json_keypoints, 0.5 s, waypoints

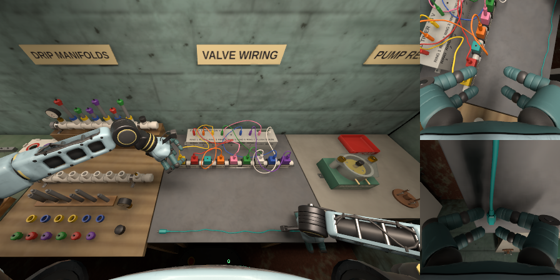R 219 -384 1, 0 -43 -90, 100 0 0, 14, tips 19 -15 107, 19 15 107, -19 16 109, -19 -16 109. L 440 113 189, 15 -57 -81, -97 -25 -1, 37, tips 19 27 111, 19 -26 111, -19 -27 111, -19 26 111. Base. Head 0 49. Camera 129 0 650, 66 0 -75, 0 -100 0
{"right": {"points": [219.0, -332.3, 109.6, 202.5, -384.1, 1.3, 236.5, -384.2, 1.5], "thumb": [18.5, -15.0, 107.1], "index": [18.6, 15.2, 107.1], "middle": [-18.6, 16.1, 108.9], "ring": [-18.6, -16.0, 108.9]}, "left": {"points": [421.7, 181.1, 286.0, 412.5, 105.6, 188.9, 467.7, 120.0, 189.2], "thumb": [18.6, 26.8, 111.2], "index": [18.6, -26.4, 111.3], "middle": [-18.6, -26.7, 111.3], "ring": [-18.6, 26.4, 111.3]}, "base": [0.0, 0.0, 0.000], "head": [-0.001, 0.850]}

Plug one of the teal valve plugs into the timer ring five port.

{"right": {"points": [219.4, -331.1, 105.0, 207.0, -383.8, -2.9, 232.5, -383.8, -2.8], "thumb": [18.4, -9.8, 109.4], "index": [18.6, 10.3, 109.3], "middle": [-18.6, 8.3, 109.0], "ring": [-18.6, -8.1, 108.9]}, "left": {"points": [422.5, 180.9, 286.2, 413.0, 105.4, 189.1, 468.5, 119.9, 189.3], "thumb": [18.6, 26.4, 111.6], "index": [18.6, -26.8, 111.6], "middle": [-18.6, -26.6, 111.7], "ring": [-18.6, 26.8, 111.6]}, "base": [0.1, 0.0, 0.000]}
